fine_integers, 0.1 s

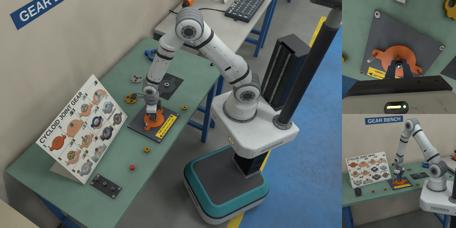R 434 -211 42, 0 0 -100, -43 -90 0, 18. Base. Camera 728 656 1199, -26 -57 -78, -91 42 0
43399,-21141,4234,30629,-6971,28,1846,0,0,0

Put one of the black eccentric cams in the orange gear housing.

43412,-21144,3612,30641,-6981,5,0,3,1,-1
